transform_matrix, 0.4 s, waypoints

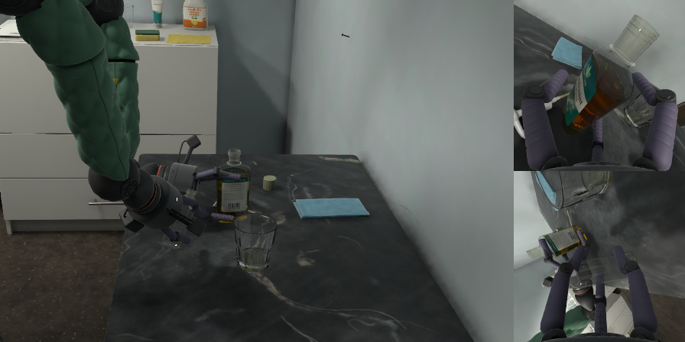R 530 81 81, 45 59 -67, -5 -74 -68, 51. L 638 221 73, 98 -16 -10, 1 -51 86, 98. Camera 535 -913 648, 11 90 -42, 99 -10 5
right matrix: 0.894 -0.051 0.445 0.530 -0.335 -0.735 0.589 0.081 0.297 -0.676 -0.674 0.081; gripper: 0.051
left matrix: 0.189 0.008 0.982 0.638 0.848 -0.505 -0.159 0.221 0.495 0.863 -0.103 0.073; gripper: 0.098

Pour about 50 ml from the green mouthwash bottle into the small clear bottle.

right gripper: 0.042
left matrix: 0.190 0.010 0.982 0.638 0.849 -0.504 -0.159 0.221 0.493 0.864 -0.104 0.073; gripper: 0.052
